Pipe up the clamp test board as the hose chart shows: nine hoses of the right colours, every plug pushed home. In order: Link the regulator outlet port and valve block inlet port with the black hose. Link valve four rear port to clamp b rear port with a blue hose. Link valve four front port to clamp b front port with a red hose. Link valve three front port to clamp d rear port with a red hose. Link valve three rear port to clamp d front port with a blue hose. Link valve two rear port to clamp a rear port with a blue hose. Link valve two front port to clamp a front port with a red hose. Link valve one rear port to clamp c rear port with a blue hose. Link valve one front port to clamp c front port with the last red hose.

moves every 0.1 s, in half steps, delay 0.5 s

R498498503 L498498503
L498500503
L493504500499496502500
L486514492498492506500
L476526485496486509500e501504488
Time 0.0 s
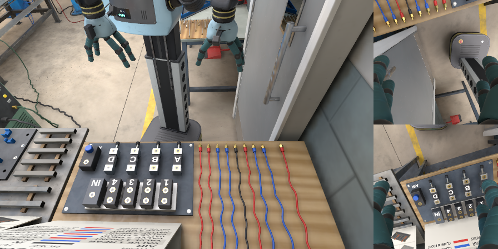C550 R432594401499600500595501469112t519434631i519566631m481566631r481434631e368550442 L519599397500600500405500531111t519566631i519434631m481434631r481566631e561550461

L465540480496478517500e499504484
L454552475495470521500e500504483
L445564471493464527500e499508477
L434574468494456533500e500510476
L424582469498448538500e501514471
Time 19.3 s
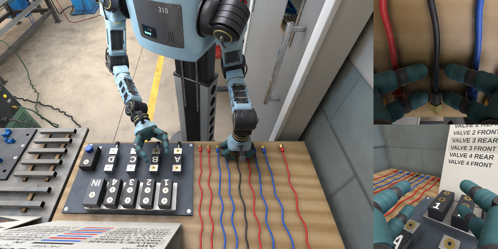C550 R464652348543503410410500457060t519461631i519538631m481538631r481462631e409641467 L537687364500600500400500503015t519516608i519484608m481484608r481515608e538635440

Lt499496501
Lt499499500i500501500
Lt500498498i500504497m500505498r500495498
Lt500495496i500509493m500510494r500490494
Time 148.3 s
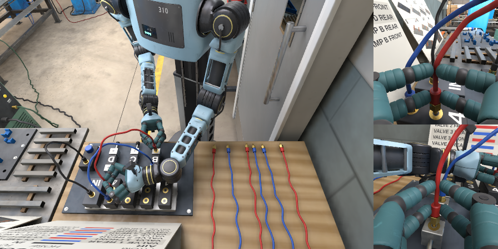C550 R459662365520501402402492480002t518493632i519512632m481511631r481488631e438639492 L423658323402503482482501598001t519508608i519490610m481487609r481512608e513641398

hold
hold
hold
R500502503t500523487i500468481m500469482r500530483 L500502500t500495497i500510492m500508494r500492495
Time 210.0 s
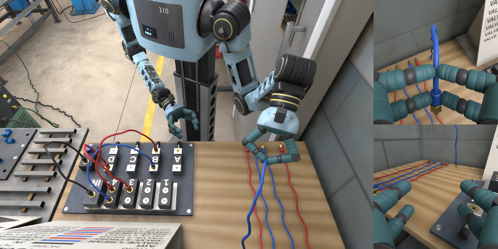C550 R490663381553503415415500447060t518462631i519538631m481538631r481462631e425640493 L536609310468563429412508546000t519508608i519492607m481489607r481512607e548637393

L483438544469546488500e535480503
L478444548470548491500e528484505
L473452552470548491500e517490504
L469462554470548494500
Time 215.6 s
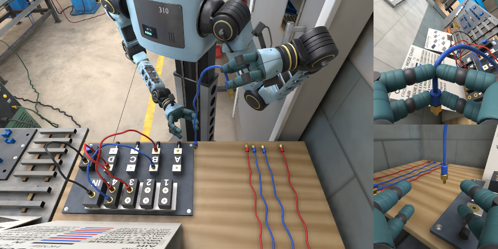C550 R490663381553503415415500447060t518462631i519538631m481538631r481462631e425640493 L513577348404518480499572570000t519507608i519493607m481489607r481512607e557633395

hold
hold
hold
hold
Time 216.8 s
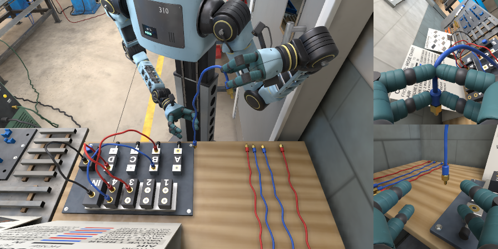C550 R490663381553503415415500447060t518462631i519538631m481538631r481462631e425640493 L513577348404518480499572570000t519507608i519493607m481489607r481512607e557633395

hold
hold
hold
hold
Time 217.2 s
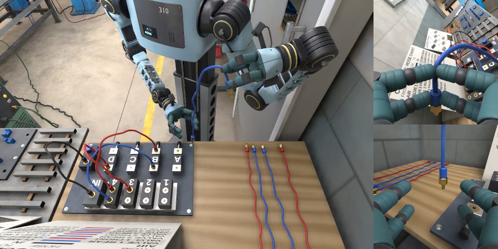C550 R490663381553503415415500447060t518462631i519538631m481538631r481462631e425640493 L512577348404518480499572570000t519507608i519493607m481489607r481512607e557633395

hold
hold
hold
hold
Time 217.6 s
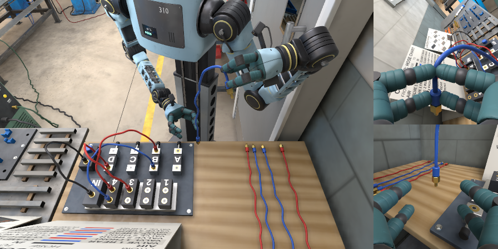C550 R490663381553503415415500447060t518462631i519538631m481538631r481462631e425640493 L512577348404518480499572570000t519507608i519493607m481489607r481512607e557633395

hold
hold
hold
hold
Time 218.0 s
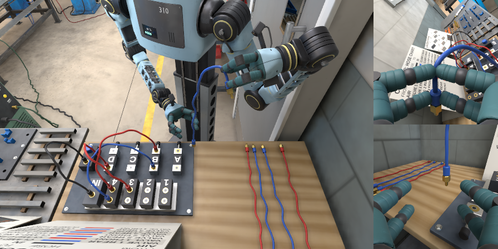C550 R490663381553503415415500447060t518462631i519538631m481538631r481462631e425640493 L512577348404518480499572570000t519507608i519493607m481489607r481512607e557633395

hold
hold
hold
hold
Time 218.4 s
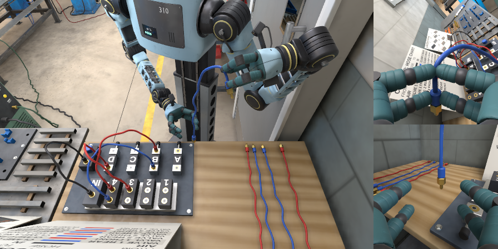C550 R490663381553503415415500447060t518462631i519538631m481538631r481462631e425640493 L512577348404518480499572570000t519507608i519493607m481489607r481512607e557633395

hold
hold
hold
hold
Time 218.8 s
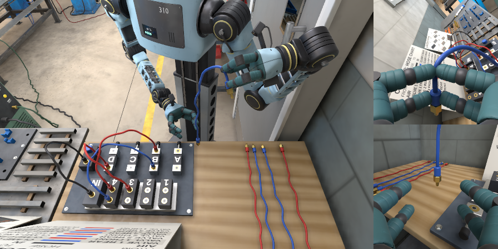C550 R490663381553503415415500447060t518462631i519538631m481538631r481462631e425640493 L512577348404518480499572570000t519507608i519493607m481489607r481512607e557633395

hold
hold
hold
hold
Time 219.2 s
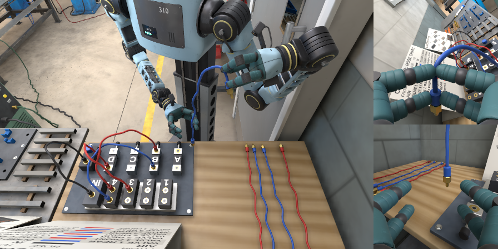C550 R490663381553503415415500447060t518462631i519538631m481538631r481462631e425640493 L512577348404518480499572570000t519507608i519493607m481489607r481512607e557633395

hold
hold
hold
hold
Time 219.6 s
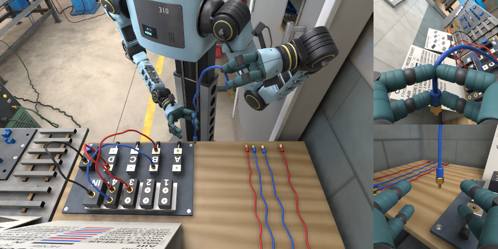C550 R490663381553503415415500447060t518462631i519538631m481538631r481462631e425640493 L513577348404518480499572570000t519507608i519493607m481489607r481512607e557633395

hold
hold
hold
hold
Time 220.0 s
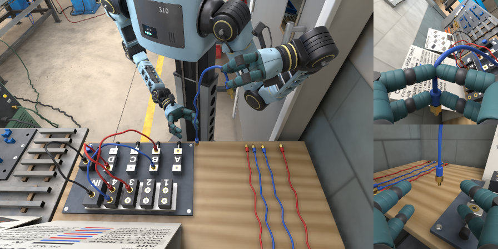C550 R490663381553503415415500447060t518462631i519538631m481538631r481462631e425640493 L513577348404518480499572570000t519507608i519493607m481489607r481512607e557633395

hold
hold
hold
hold
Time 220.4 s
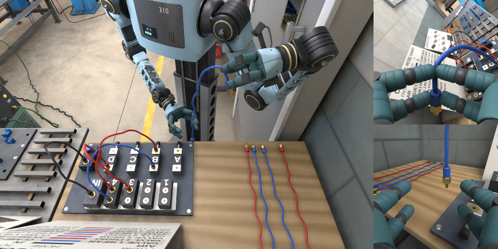C550 R490663381553503415415500447060t518462631i519538631m481538631r481462631e425640493 L513577348404518480499572570000t519507608i519493607m481489607r481512607e557633395

Lm500511493
hold
hold
hold
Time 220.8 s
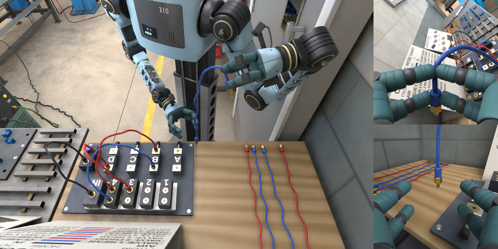C550 R490663381553503415415500447060t518462631i519538631m481538631r481462631e425640493 L513577348404518480499572570000t519507608i519493607m481489607r481512607e557633395

hold
hold
hold
hold
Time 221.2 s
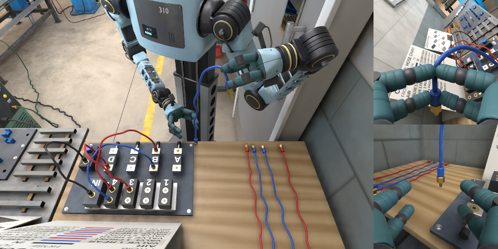C550 R490663381553503415415500447060t518462631i519538631m481538631r481462631e425640493 L513577348404518480499572570000t519507607i519493607m481489607r481512607e557633395

hold
hold
hold
hold
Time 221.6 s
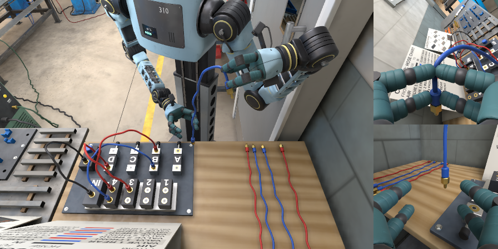C550 R490663381553503415415500447060t518462631i519538631m481538631r481462631e425640493 L513577348404518480499572570000t519507607i519492607m481489608r481512607e557633395

R503480485t500505500i500495500m500495500r500505500
R509462467
R518452444t500505500i500495500m500495500r500505500
R525456434t500501500i500498500m500498500r500502500
